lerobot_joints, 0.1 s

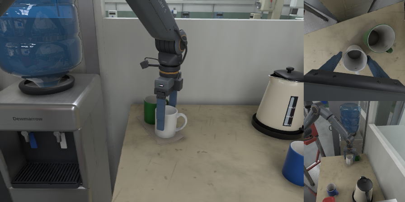R joints -9 38 93 0 49 -101, 670 103 61, -1 0 -100, 94 34 -1, 98. Torso joints 616. Camera 167 -319 439, 65 64 -42, 71 -71 1
{"j1.pos": -9.2, "j2.pos": 38.1, "j3.pos": 93.4, "j4.pos": 0.5, "j5.pos": 49.1, "j6.pos": -100.9, "grip.pos": 77, "t1.pos": 616.4}

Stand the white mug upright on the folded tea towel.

{"j1.pos": -9.3, "j2.pos": 38.0, "j3.pos": 93.6, "j4.pos": 0.4, "j5.pos": 48.8, "j6.pos": -100.9, "grip.pos": 77, "t1.pos": 616.4}
